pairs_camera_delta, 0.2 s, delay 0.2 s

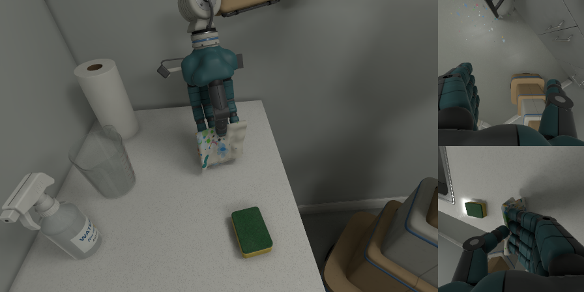R 0 -54 591, 16 91 39, -20 -35 91, 0, tips 0 -17 180, 43 5 183, 14 5 183, -14 5 184, -43 5 183. L 505 476 82, 6 71 70, -75 -43 51, 156, tips 0 97 180, 43 -93 183, 14 -93 183, -14 -93 183, -43 -93 183. Camera 516, -6 -71 -70

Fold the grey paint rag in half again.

R: position x=-8 y=-1 z=+56 rotation rx=+3.3 ry=-0.7 rz=+0.9 thumb thumb_x=+0 thumb_y=+12 thumb_z=-4 index index_x=+0 index_y=-5 index_z=-2 middle middle_x=+0 middle_y=-5 middle_z=-2 ring ring_x=+0 ring_y=-5 ring_z=-2 little little_x=+0 little_y=-5 little_z=-2 | L: position x=+0 y=+1 z=+0 rotation rx=+0.0 ry=+0.0 rz=+0.0
